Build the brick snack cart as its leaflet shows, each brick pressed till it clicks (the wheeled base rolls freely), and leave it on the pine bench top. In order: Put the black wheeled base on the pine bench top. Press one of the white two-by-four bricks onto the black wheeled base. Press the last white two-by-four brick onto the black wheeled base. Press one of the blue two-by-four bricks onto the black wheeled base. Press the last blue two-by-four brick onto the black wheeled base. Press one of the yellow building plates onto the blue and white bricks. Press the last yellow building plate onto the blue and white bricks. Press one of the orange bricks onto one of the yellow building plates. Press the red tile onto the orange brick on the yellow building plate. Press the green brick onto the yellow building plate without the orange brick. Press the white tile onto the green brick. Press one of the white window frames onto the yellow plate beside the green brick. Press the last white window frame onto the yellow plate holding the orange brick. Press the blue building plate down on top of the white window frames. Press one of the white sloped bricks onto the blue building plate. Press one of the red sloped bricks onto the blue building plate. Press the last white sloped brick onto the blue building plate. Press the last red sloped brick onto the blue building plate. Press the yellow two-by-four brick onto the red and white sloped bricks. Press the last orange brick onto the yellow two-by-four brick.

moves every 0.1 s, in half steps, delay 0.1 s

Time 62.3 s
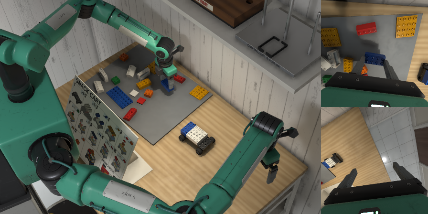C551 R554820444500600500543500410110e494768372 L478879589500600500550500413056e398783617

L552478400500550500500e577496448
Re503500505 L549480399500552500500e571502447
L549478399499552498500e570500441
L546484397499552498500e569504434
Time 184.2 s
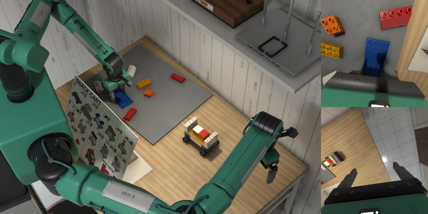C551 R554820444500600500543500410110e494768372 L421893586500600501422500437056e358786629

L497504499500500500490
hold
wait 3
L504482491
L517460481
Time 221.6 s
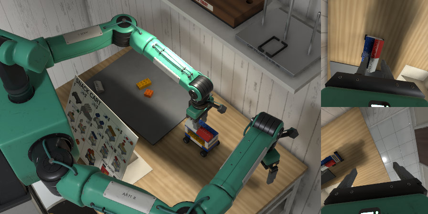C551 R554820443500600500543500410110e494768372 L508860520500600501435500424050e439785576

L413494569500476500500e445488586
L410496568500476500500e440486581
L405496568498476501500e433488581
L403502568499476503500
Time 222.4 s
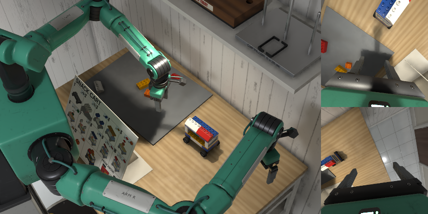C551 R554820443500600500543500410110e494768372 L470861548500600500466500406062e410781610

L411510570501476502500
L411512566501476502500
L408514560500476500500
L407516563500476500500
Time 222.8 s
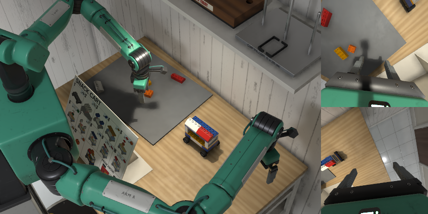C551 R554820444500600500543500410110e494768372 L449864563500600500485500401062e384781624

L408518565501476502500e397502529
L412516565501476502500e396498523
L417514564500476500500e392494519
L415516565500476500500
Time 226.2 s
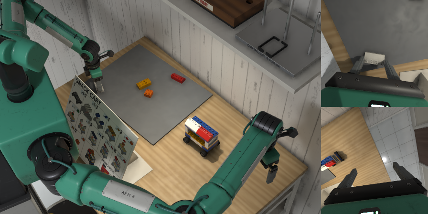C551 R554820444500600500543500410110e494768372 L396890602499600499535500407062e323782626

L497500499
L497500499500500500460
L497500499500500500460
L497500499500500500460
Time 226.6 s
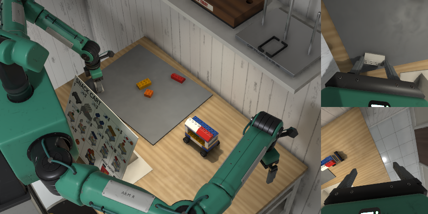C551 R554820444500600500543500410110e494768372 L396890602500600500535500406056e323782626

L497500499500500500490
L499500498500500500490
L499500498500500500490
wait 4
L510482492e514494504
L527464483500498500500
L551454467502494499500
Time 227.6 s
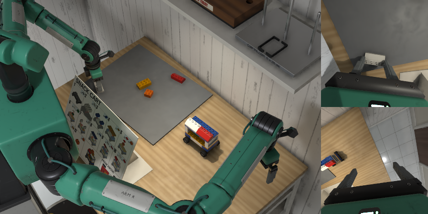C551 R554820444500600500543500410110e494768372 L398888601500600500536500407056e325781626

L564456455500492500500
L577458446500492500500
L584460442500492500500
L588462440500492500500e610502508
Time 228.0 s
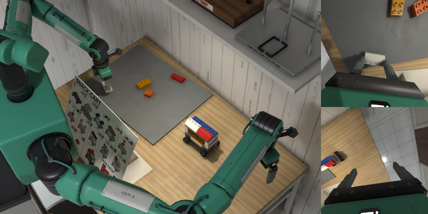C551 R554820444500600500543500410110e494768372 L410880593500600500540500408056e335782628

L589462442500490500500
L590464443500490500500
L585468444499492498500
L585472444499492498500
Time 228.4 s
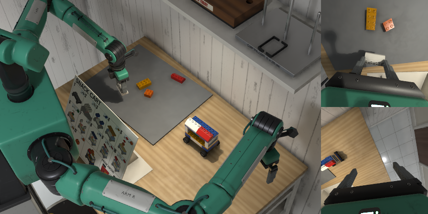C551 R554820444500600500543500410110e494768372 L429872581499600500546500411056e358783629

L585472444500490500500e610500476
L587474443500490500500e608494472
L586476441499492498500
L584476442499492498500
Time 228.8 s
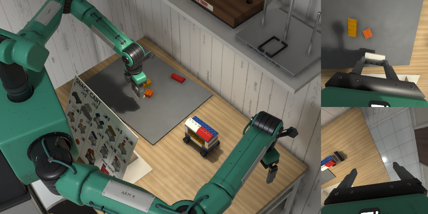C551 R554820444500600500543500410110e494769372 L451866568499600500553500415056e385783623

L587472443501490497500
L591474441501490497500e599496447
L589478442500490500500
L589476442500490500500
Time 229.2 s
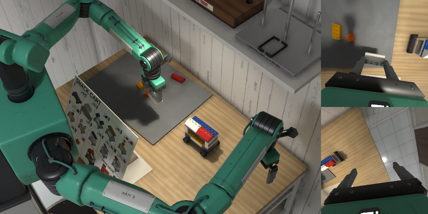C551 R554820444500600500543500410110e494768372 L470861556499600500559500419056e405782613

L588476440499492498500
L586478441499492498500e578498434
L586480441499490498500e577498428
L585484444501490497500e574498423
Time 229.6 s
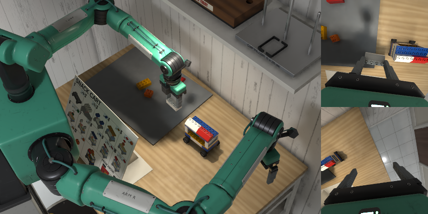C551 R554820443500600500543500410110e494768372 L487857544499600499563500423056e418782604

L584488445501492497500
L572500453499492498500
L554512465499494498500
L531526481
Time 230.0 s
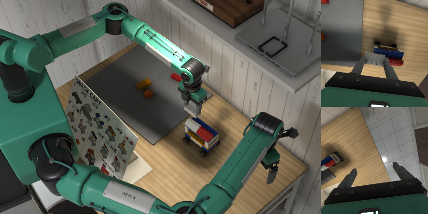C551 R554820443500600500543500410110e494768372 L505855533499600499569500427056e431782588

L510532492
L498530501
L497522502
L497512502
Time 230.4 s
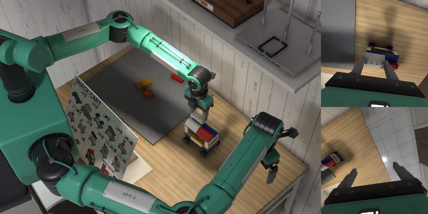C551 R554820444500600500543500410110e494768372 L510862530500600499569500428056e434787583

L497508499
hold
hold
hold
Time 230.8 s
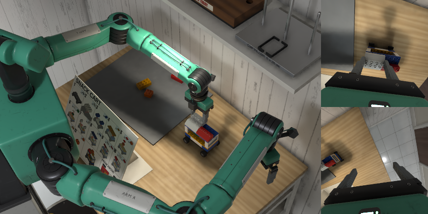C551 R554820443500600500543500410110e494768372 L510864530500600499569500428056e435788583

L497498502501498502500
hold
L498498501500500500500
L497500502
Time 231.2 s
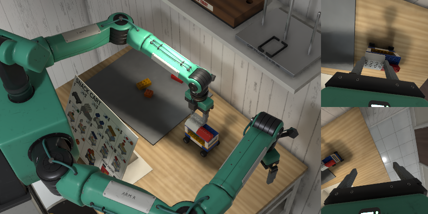C551 R554820443500600500543500410110e494768372 L510864530499600500570501428056e435788582

L497500502
hold
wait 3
L495498503
hold
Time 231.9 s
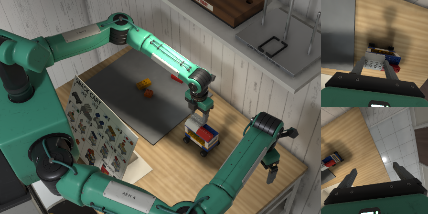C551 R554820443500600500543500410110e494768372 L510864530499600500570500428056e435788582

hold
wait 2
L497500499
hold
hold
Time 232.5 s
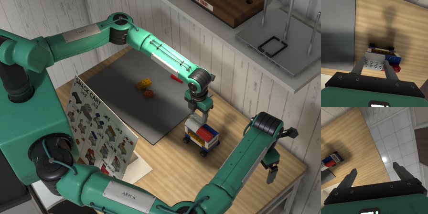C551 R554820443500600500543500410110e494768372 L509865530499600500570500428056e434788582

L498498501
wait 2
L497498499
L496500497
L496504497
L495506498
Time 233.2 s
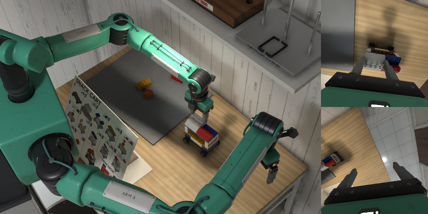C551 R554820443500600500543500410110e494768372 L509865530499600500570500428056e435789582

L496506500
hold
hold
L497496502
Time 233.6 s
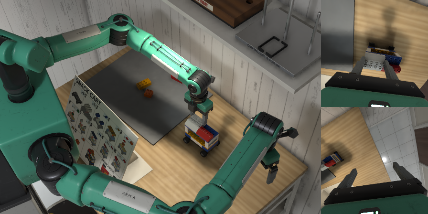C551 R554820443500600500543500410110e494768372 L509866530500600500570500428056e435789582

L497492502
L497492502
L494494501
L493500499
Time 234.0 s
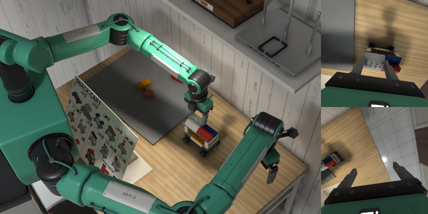C551 R554820443500600500543500410110e494768372 L509865530499600500570500428056e435789582

L495504498e505500493
L495506498
L496504500
hold
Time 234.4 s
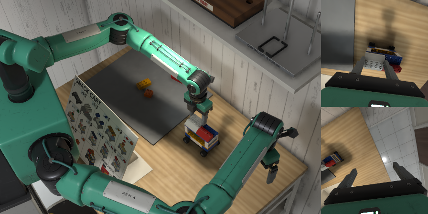C551 R554820443500600500543500410110e494768372 L509866530500600500570500428056e434788582

hold
hold
L495508498500500500507
L495514498
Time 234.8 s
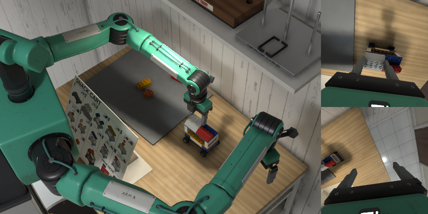C551 R554820443500600500543500410110e494768372 L509866530500600500570500428056e434788582

L495520498
L496524500
L494530501
L494532501
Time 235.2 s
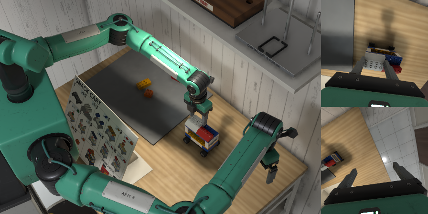C551 R553820443500600500543500410110e494768372 L509867530500600500570500428056e435789582

L494538501
L494542501
L494544501
hold
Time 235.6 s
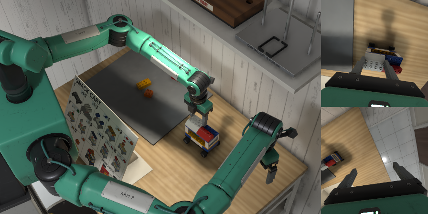C551 R553820443500600500543500410110e494768372 L509867529500600500570500428056e435790581

hold
hold
L490522503499500503490
L491502505
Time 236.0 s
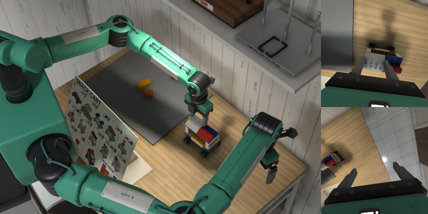C551 R553820443500600500543500410110e494769372 L509867529500600500570500428056e435790581

L492498502
L492498502500500500514
L494498501502500499508
hold
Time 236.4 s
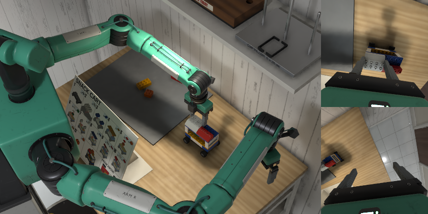C551 R554820443500600500543500410110e494768372 L509867530499600500570500428070e434790582

L498498501500500500500
hold
hold
L496498500
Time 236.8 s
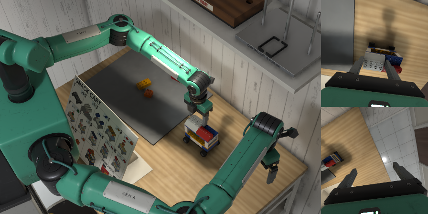C551 R554820443500600500543500410110e494768372 L509867530499600500570500428064e434790582

hold
hold
L497490502
L497480504e503488498
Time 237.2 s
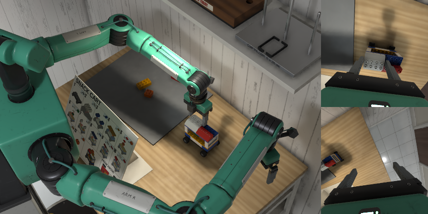C551 R554820443500600500543500410110e494768372 L509867530499600500570500428064e434790582

L495470516500508500500e498480508
L491466533500516500460e488478523
L485476559500528500460
L479488578500540500462
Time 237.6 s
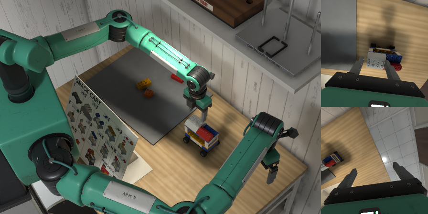C551 R554820443500600500543500410110e494769372 L508862533499600500566500425052e433786585

L474498594500546500500
L474502601500550500500e459500550
L474510601500550500500e459502546
L473516600500550500500e458502544
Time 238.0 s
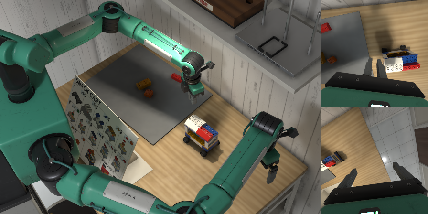C551 R554820444500600500543500410110e494768372 L503861551500600500538500408014e424784597

L472520598500550500500
L474516601500550500500
L471518601500550500500
L468522595500550500500e464508529
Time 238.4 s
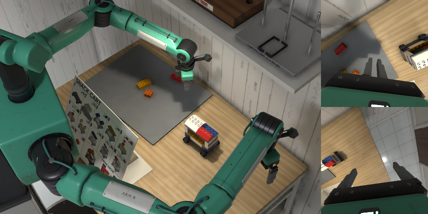C551 R554820443500600500543500410110e494768372 L497865575500600500497500400014e411786608

L472524593500550500500e465510524
L476526598500550500500e469512519
L475528596500548500500e476514515
L475532591502544499500e476516514
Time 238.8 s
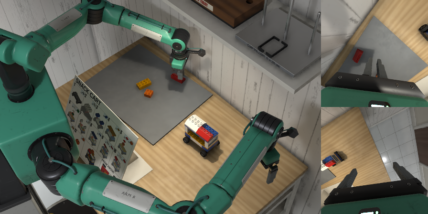C551 R554820444500600500543500410110e494768372 L492870593500600500465499406014e405787613

L477534574502536499500
L482540554502526499500
L489540525500514500500
L495534507
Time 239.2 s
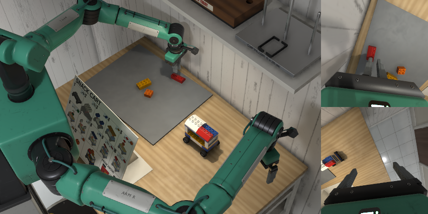C551 R554820444500600500543500410110e494768372 L488879610500600500440500420014e400792615

L497524499
L499512498
hold
hold
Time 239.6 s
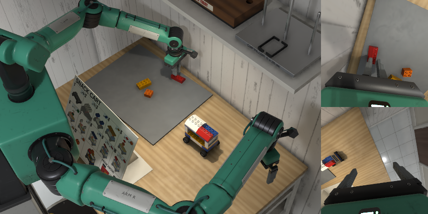C551 R554820444500600500543500410110e494768372 L487883610499600500440500420014e401794614

hold
L498510501
L498522501
L497526499500502500500
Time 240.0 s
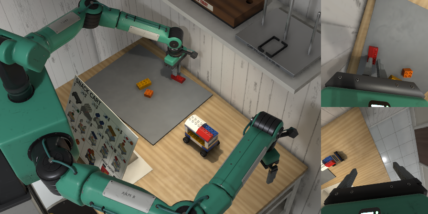C551 R554820444500600500543500410110e494768372 L488884611500600500440500420014e401795614

L497522499
L497516499
L499508498
L499502498
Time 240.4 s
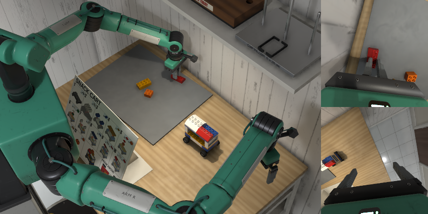C551 R554820444500600500543500410110e494768372 L487890610499600500439500421014e402797613

hold
L497498499500500500486
hold
hold
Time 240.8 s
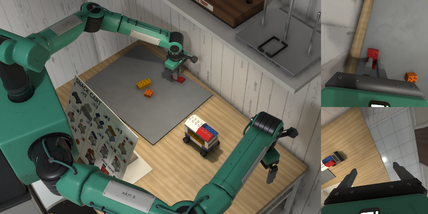C551 R554820444500600500543500410110e494768372 L488890610499600500439500421008e402798613

hold
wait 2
L502478487e508486498
L507460471
L515450448502502499500
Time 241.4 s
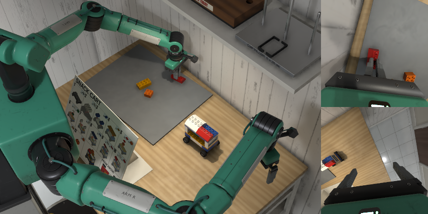C551 R554820444500600500543500410110e494769372 L488887609500600500439500421008e402797613

L519450428500504500500
L525448413500504500500
L528448407500504500500e543478474
L530454401500504500500e551476467
